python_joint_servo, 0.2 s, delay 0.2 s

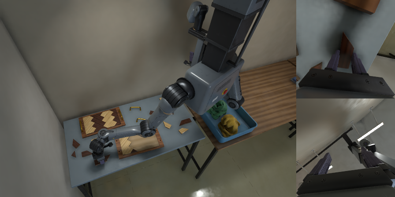R joints -35 7 0 138 -2 66 -1, 267 -229 557, 17 13 98, -8 99 -12, 94. L joints 12 12 56 71 53 -86 -37, 257 651 23, 0 0 -100, -95 30 0, 39. Torso joints 512. Camera -336 798 1305, 48 -46 -75, -66 -75 4
right.servo_j([-0.603, 0.129, 0.008, 2.415, -0.036, 1.155, -0.020])
right.gripper.move(0.094)
left.servo_j([0.211, 0.214, 0.972, 1.234, 0.923, -1.497, -0.639])
left.gripper.move(0.039)
torso.move(0.512)

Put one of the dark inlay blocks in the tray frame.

left.servo_j([0.205, 0.220, 0.959, 1.241, 0.931, -1.513, -0.636])
left.gripper.move(0.035)
